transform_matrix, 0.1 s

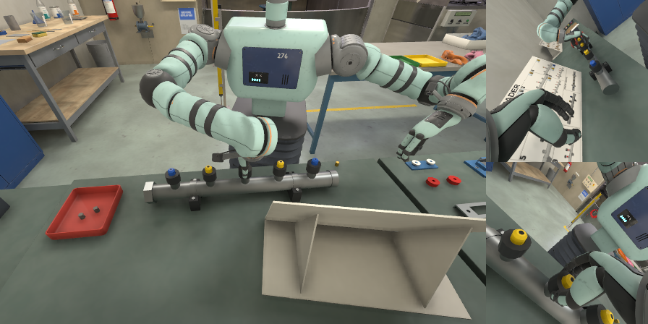R 413 -28 109, 1 0 -100, -98 -21 -1, 29, tips 15 19 104, 21 61 105, 4 60 105. L 368 374 189, 0 0 -100, -64 77 0, 24, tips 12 -21 104, 20 -58 105, 6 -58 105. Base. Camera 860 45 528, -75 -13 -65, -18 98 0
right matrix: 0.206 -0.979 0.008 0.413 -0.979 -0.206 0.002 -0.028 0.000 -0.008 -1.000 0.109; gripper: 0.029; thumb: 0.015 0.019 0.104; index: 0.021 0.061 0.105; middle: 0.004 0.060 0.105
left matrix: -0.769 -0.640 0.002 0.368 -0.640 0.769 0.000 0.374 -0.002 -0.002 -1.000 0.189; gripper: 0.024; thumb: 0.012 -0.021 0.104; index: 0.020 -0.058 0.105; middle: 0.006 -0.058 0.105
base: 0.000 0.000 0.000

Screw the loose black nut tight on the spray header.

right matrix: -0.269 -0.963 0.007 0.413 -0.963 0.269 -0.003 -0.028 0.001 -0.008 -1.000 0.108; gripper: 0.015; thumb: 0.017 0.054 0.089; index: 0.018 0.042 0.099; middle: 0.004 0.044 0.099
left matrix: -0.769 -0.640 0.002 0.368 -0.640 0.769 -0.001 0.374 -0.001 -0.002 -1.000 0.189; gripper: 0.025; middle: 0.006 -0.058 0.106
